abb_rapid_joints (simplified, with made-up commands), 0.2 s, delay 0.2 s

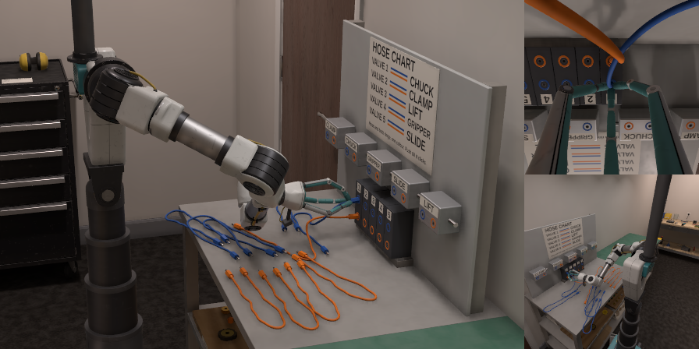R joints 66 30 -122 97 -28 -79 67, 675 -64 106, 98 0 -18, 9 87 49, 2, tips 0 -11 199, 9 4 199, -2 0 196. Torso joints 456. Base. Camera -234 -2191 1025, 28 90 -34, 96 -29 1
MoveAbsJ [65.6,30.0,-121.8,96.7,-28.3,-79.3,66.6], v10, fine, tool0;
g_MoveTo 2.5;
Set_thumb [0.0,-10.7,198.8];
Set_index [9.5,4.1,198.5];
Set_middle [-1.9,0.0,195.8];
Set_torso [455.8];
Set_base [0.0,0.0,0.0];

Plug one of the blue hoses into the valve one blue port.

MoveAbsJ [65.8,29.5,-121.5,94.5,-27.6,-78.2,66.9], v50, fine, tool0;
g_MoveTo 0.0;
Set_thumb [0.0,-2.7,199.0];
Set_index [4.3,2.9,197.8];
Set_middle [-7.0,4.6,200.1];
Set_base [-0.1,-0.1,0.0];
